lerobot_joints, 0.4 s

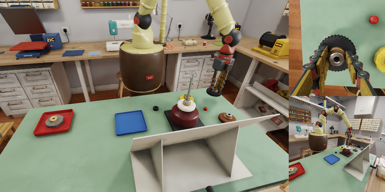R joints -25 27 31 82 0 39 26, 587 261 91, 0 0 -100, -1 -100 0, 35. Torso joints 255. Base. Camera 1150 -380 547, -77 28 -57, 33 94 0
{"j1.pos": -25.0, "j2.pos": 27.3, "j3.pos": 31.1, "j4.pos": 82.3, "j5.pos": -0.1, "j6.pos": 39.0, "j7.pos": 25.6, "grip.pos": 26, "t1.pos": 255.0, "forward.pos": 0.0, "left.pos": 0.0, "turn_left.pos": 0.0}

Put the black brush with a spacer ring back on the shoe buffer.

{"j1.pos": -21.4, "j2.pos": 23.5, "j3.pos": 29.3, "j4.pos": 83.5, "j5.pos": 0.0, "j6.pos": 43.6, "j7.pos": 36.5, "grip.pos": 19, "t1.pos": 255.0, "forward.pos": 0.2, "left.pos": -0.2, "turn_left.pos": 0.0}
